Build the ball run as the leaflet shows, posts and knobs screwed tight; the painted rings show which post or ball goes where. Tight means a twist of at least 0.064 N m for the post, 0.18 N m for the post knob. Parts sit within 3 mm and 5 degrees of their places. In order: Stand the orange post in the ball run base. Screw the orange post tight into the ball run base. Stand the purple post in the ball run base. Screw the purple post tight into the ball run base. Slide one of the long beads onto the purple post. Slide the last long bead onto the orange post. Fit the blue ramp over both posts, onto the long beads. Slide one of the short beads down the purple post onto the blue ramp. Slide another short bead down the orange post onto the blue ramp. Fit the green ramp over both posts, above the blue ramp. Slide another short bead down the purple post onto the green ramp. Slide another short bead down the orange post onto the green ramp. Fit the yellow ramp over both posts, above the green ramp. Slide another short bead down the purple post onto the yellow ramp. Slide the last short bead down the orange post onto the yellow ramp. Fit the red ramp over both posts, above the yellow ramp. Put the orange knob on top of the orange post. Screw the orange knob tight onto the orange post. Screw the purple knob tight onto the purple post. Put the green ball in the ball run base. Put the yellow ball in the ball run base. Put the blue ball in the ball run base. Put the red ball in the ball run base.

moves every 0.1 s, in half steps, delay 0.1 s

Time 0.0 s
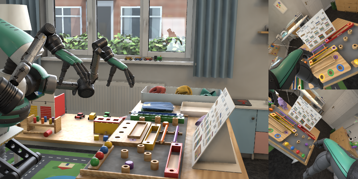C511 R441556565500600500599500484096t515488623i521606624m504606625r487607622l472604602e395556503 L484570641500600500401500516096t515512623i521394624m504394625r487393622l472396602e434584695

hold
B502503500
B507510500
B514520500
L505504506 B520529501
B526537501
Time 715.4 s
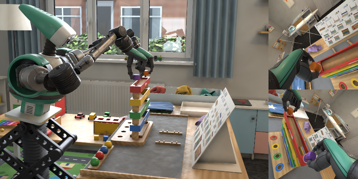C511 R504556616500600500590500544018t516523624i515568625m507545563r490543556l478542551e437549551 L518560685500600501400500507020t515478624i515431625m506456567r490458559l479460554e452530761

L502508501
hold
L503506502
hold
L503504502
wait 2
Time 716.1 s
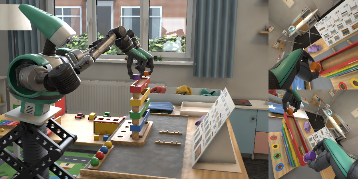C511 R504556616500600500590500544018t516523624i515568625m507545563r490543556l478542551e437549551 L518560685500600501400500507019t515477624i515431625m506456566r490458559l479460554e452531761

Lt500494499
Lm500500499
hold
Li500505499r500500499l500500499
Lt500496499i500504499m500500502r500500501l500500501
Lt500504500i500496500m500500503r500500502l500500502
Lt500505500i500495500m500500504r500500503l500500503
L503504502t501504500r500500503
Lt502502500i499498500m500500502l501501502
Lm500500502r500500502
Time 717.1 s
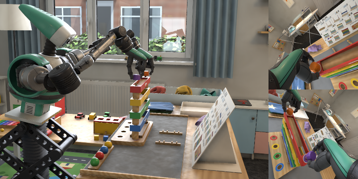C511 R504556616500600500590500544018t516523624i515568625m507545563r490543556l478542551e437549551 L518561685500600501400500507026t516482624i515426625m506456570r490458562l478460556e452531761

Lt501499500i499501500l501500501
Lt500495500i500505500m500500502l500500501
Lt500489499i501511499r500500501
Lt500487498i502513498l500500501
Lt498490498i502511498
Lt497490498r500500501
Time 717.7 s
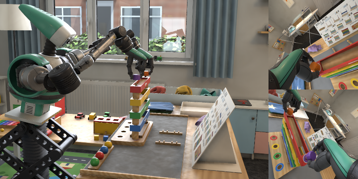C511 R504556616500600500590500544018t516523624i515568625m507545563r490543556l478542551e437549551 L518561685500600501400500507018t517477624i515431625m507456573r490458565l479460559e452531761

Lt495490498i503510498m500499501
Lt494489498i505511497
Lt493488498i506511497l500500501
Lt494487498i506512497
Lt495485499i505512498
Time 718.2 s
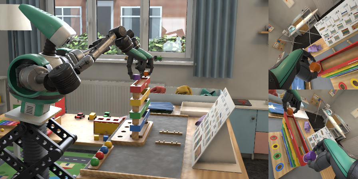C511 R504556616500600500590500544018t516523624i515568625m507545563r490543556l478542551e437549551 L518561684500600501400500507017t509476624i522433625m507455574r490458565l479460559e452531761

Lt496485499i503513498
Lt498485499i501512498
Rt499509498 Lt495497500i504501500
Lt495501500i505497500
Lt496502499i504495500
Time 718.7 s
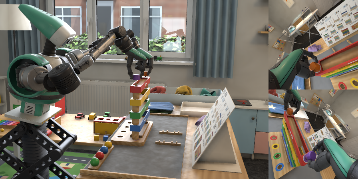C511 R504556616500600500590500544018t514523624i515568625m507545563r490543556l478542551e437549551 L518561684500600501400500507011t498472625i532437625m507455574r490458565l479460560e452531761

Lt501505499i498493500
Lt510508500i490492500
Lt517508500i483493500
Lt517506500i484496500
Rt502508498 L503504502t511499499i491501499
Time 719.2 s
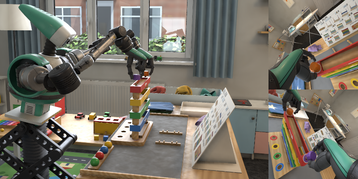C511 R504556616500600500590500544018t514523624i515568625m507545563r490543556l478542551e437549551 L518561685500600501400500507025t512481625i518427625m507455574r490458565l479460560e452531761

Lt505493499i498508499
Lt502488498i501512498
Lt498489499i501512499
Li501510498
Lt496490498i503510498
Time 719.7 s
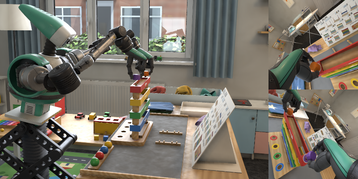C511 R504556616500600500590500544018t515523624i515568625m507545563r490543556l478542551e437549551 L518561685500600500400500507018t516477624i515432625m507455574r490458565l479460560e452531761

Lt495490498i505510497
Lt494489498i506510497
Lt494487498i506511497
Lt495486499i505512498
Lt496485499i503512498
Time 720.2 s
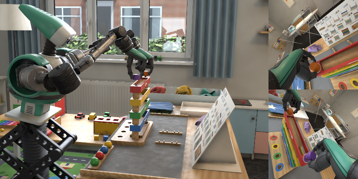C511 R504556616500600500590500544018t515523624i515568625m507545563r490543556l478542551e437549551 L518561685500600501400500507015t505475624i525435625m507455574r490458565l479460560e452531761

Lt498486499i501512498
Lt496497500i504502500
Lt496500500i505499500
Lt495502500i505497500
Lt499504500i501495500
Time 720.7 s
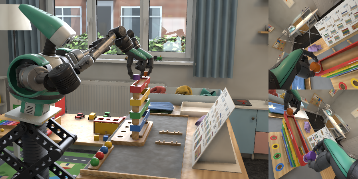C511 R504556616500600500590500544018t515523624i515568625m507545563r490543556l478542551e437549551 L518561685500600501400500507012t497473625i534436625m507455574r490458565l479460560e452531761

Lt507507500i493492500
Lt515508500i485492500
Lt518507499i482494500
Lt513502499i488499500
Lt507495499i495505499
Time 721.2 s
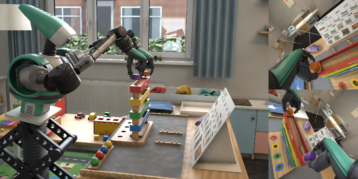C511 R504556616500600500590500544018t515523624i515568625m507545563r490543556l478542551e437549551 L518561685500600501400500507025t515481624i515427626m507455574r490458565l479460560e452531761

Lt502489499i500511499
Lt501487498i502513498
Lt498490498
Lt497490498i502510498
Lt495490498i503510497
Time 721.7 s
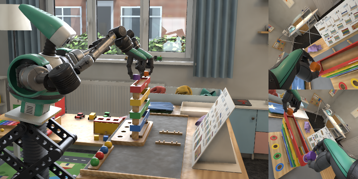C511 R504556616500600500590500544018t515523624i515568625m507545563r490543556l478542551e437549551 L518561685500600501400500507018t516477624i515432625m507455574r490458565l479460560e452531761

Lt494489498i505511497
Lt493488498i506511497
Lt494486498i506512497
Lt495485499i505512498
Lt497485499i503513498
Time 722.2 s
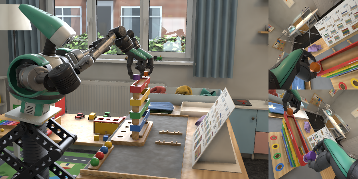C511 R504556616500600500590500544018t515523624i515568625m507545563r490543556l478542551e437549551 L518561685500600501400500507015t505475624i525434625m507455574r490458565l479460560e452531761

Lt500486499
Lt496499500i504500500
Lt496502500i505497500
Lt497504500i503496500
Lt503506500i497493500
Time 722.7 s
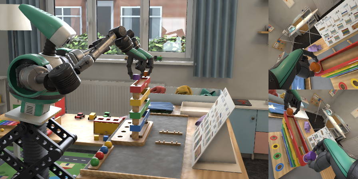C511 R504556616500600500590500544018t515523624i515568625m507545563r490543556l478542551e437549551 L518561685500600501400500507013t496473624i534435625m507455574r490458565l479460560e452531761

Lt512508500i489492500
Lt518508500i483493500
Lt517504500i486497500
Lt510498499i492503499
Lt504491499i498509499
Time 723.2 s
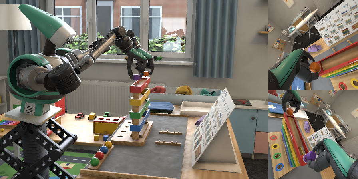C511 R504556616500600500590500544018t515523624i515568625m507545563r490543556l478542551e437549551 L518561685500600501400500507024t517480624i515428625m507455574r490458565l479460560e452531761

Lt501488498i501512498
Lt498489498i502511498
L503504502t497490498
Lt495490498i503510498
Lt494489498i504511497
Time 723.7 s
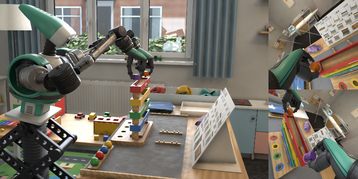C511 R504556616500600500590500544018t515523624i515568625m507545563r490543556l478542551e437549551 L518561685500600501400500507019t516477624i516431625m507455574r490458565l479460560e452531761

Lt494488498i506511497
Lt494487498i506512497
Lt494485499i505512498
Lt495485499i503512498
Lt498485499i501512498
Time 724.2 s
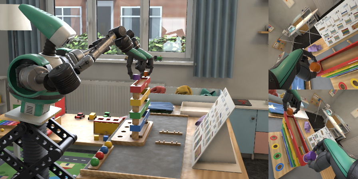C511 R504555616500600500590500544018t515523624i515568625m507545563r490543556l478542551e437549551 L517561684500600501400500507013t503474625i528436625m507455574r490458565l479460560e452531761

Lt495497500i504502500
Lt495500500i505498500
Lt495502499i504496500
L503504502t500504499i499494500
Lt509508500i492492500
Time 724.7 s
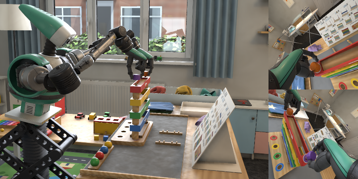C511 R504556616500600500590500544018t515523624i515568625m507545563r490543556l478542551e437549551 L518561685500600501400500507013t496473624i534435625m507455574r490458565l479460560e452531761

Lt516508500i484492500
Lt518506500i483495500
Lt512501499i489500499
Lt506494499i497507499
Lt502488499i501512499
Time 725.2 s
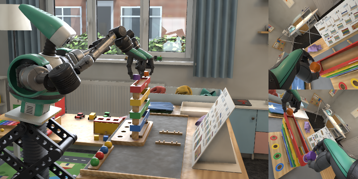C511 R504556616500600500590500544018t515523624i515568625m507545563r490543556l478542551e437549551 L518561685500600501400500507024t516480624i514427625m507455574r490458565l479460560e452531761

Lt500488498i501512498
Lt497490498i501510498
Lt496491498i502510498
Lt495490498i505510498
Lt494489498i506511497
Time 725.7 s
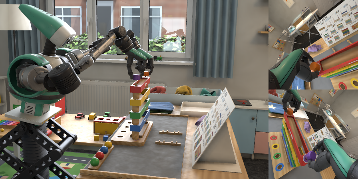C511 R504556616500600500590500544018t515523624i515568625m507545563r490543556l478542551e437549551 L518561685500600501400500507018t515476624i515432625m507455574r490458565l479460560e452531761

Lt494488498i507512497
Lt494487499i505512498
Lt496486499i504512498
Lt498486499i502512498
Lt500486499i500511497
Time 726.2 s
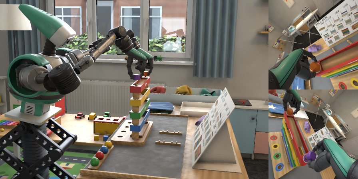C511 R504556616500600500590500544018t515523624i515568625m507545563r490543556l478542551e437549551 L517561685500600501400500507012t502473624i528436625m507455574r490458565l479460560e452531761

Lt496499500i504499500
Lt495502500i505496500
Lt498504500i503495500
Lt505507500i496493500
Lt514509500i487492500
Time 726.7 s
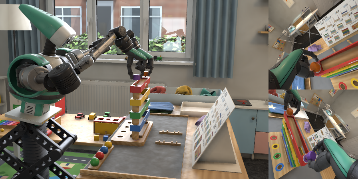C511 R504556616500600500590500544018t515523624i515568625m507545563r490543556l478542551e437549551 L518561685500600501400500507014t496474625i534434625m507455574r490458565l479460560e452531761

Lt518508500i482493500
Lt515503499i486498500
L503504502t508496499i493504499
Lt502490499i499510499
Lt500488498i501513498
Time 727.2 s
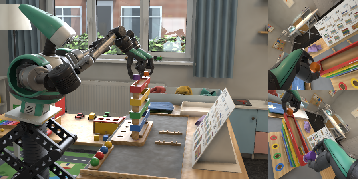C511 R504556616500600500590500544018t515523624i515568625m507545563r490543556l478542551e437549551 L518561685500600501400500507020t517478624i515430625m507455574r490458565l479460560e452531761

Lt498490498i502511498
Lt497490498
Lt496490498i504510498
Lt494489498i505511497
Lt493488498i506511497
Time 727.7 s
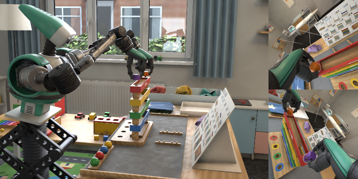C511 R504556616500600500590500544018t515523624i515568625m507545563r490543556l478542551e437549551 L518561685500600501400500507019t514477624i517432625m507455574r490458565l479460560e452531761

Lt494487498i506512497
Lt496486499i505512498
Lt497485499i503513498
hold
Lt496498500i504501500
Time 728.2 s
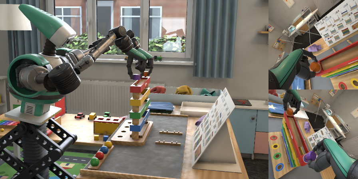C511 R504556616500600500590500544018t515523624i515568625m507545563r490543556l478542551e437549551 L518561685500600501400500507010t500471624i530438625m507455574r490458565l479460560e452531761

Lt496502500i505498500
Lt496503500i504496500
Lt502505500i498494500
Lt510508500i490492500
Lt517508500i483492500
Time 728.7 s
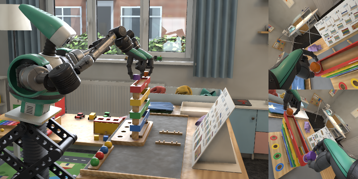C511 R504556616500600500590500544018t515523624i515568625m507545563r490543556l478542551e437549551 L518561685500600501400500507018t500476624i530431625m507455574r490458565l479460560e452531761

Lt517506500i484495500
Lt511499499i491501499
Lt505492499i498508499
Lt501488498i501513498
Lt498489498i501512498
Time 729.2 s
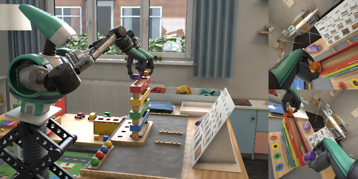C511 R504556616500600500590500544018t515523624i515568625m507545563r490543556l478542551e437549551 L518561685500600501400500507020t517478624i515430625m507455574r490458565l479460560e452531761

hold
Lt497490498i503510498
Lt495489499i505510498
Lt493488499i506511498
Lt493487498i506512497
L503504502t494486498i505513497
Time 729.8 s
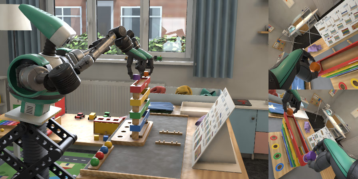C511 R504556616500600500590500544018t515523624i515568625m507545563r490543556l478542551e437549551 L518561685500600501400500507018t511477625i520432625m507455574r490458565l479460560e452531761

Lt496485498i504513497
Lt498485499i502512498
Lt495496500i503502500
Rt502508499 Lt495500500i504498500
Lt495502500i504496500
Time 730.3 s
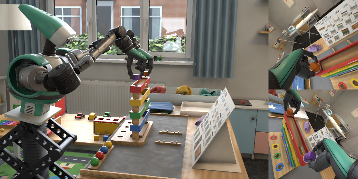C511 R504555616500600500590500544018t515523624i515568625m507545563r490543556l478542551e437549551 L517561684500600501400500507010t500472625i531438625m507455574r490458565l479460560e452531761

Lt499504500i501495500
Lt507507500i493493500
Lt515508499i485492500
Lt518506499i482494500
Lt514502499i488499500
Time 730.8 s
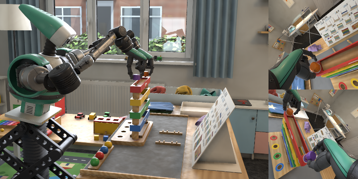C511 R504556616500600500590500544018t516523624i515568625m507545563r490543556l478542551e437549551 L518561685500600501400500507023t507480624i523428625m507455574r490458565l479460560e452531761

Lt507495499i495505499
Lt502489499i500511499
Lt500488498i501513498
Rt500508499 Lt498490499i502510499
Lt496491499i502510498
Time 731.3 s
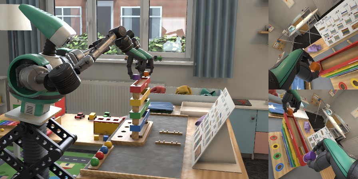C511 R504556616500600500590500544018t516523624i515568625m507545563r490543556l478542551e437549551 L518561685500600501400500507018t517476624i515431625m507455574r490458565l479460560e452531761

Lt495490499i504510498
Lt494489498i505511497
Lt494488498i507511497
Lt494487498i506512497
L503504502t496486498i505512497
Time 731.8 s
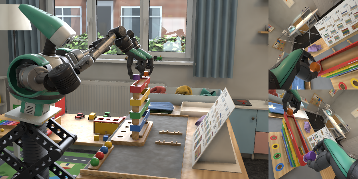C511 R504556616500600500590500544018t516523624i515568625m507545563r490543556l478542551e437549551 L518561685500600501400500507017t509476624i521433625m507455574r490458565l479460560e452531761

Lt497486499i502512498
Lt499486499i500512498
Lt496499500i504500500
Lt495502500i505497500
Lt497504500i503495500
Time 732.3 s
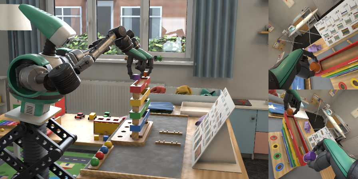C511 R504556616500600500590500544018t516523624i515568625m507545563r490543556l478542551e437549551 L518561684500600501400500507009t498471624i531438625m507455574r490458565l479460560e452531761

L503504502t503506500i497493500
Rt500509498 Lt512508500i488492500
Lt518508500i483493500
Lt517504500i486497500
Lt510498499i493503499
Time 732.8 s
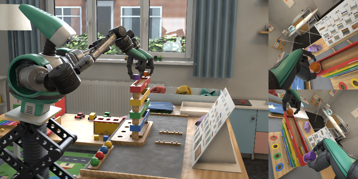C511 R504556616500600500590500544018t516523624i515568625m507545563r490543556l478542551e437549551 L518561685500600501400500507023t507480625i522428625m507455574r490458565l479460560e452531761

Lt504491499i499509499
Lt501488498i501512498
Lt498489498i501511498
Lt497490498
Lt496490498i503510498
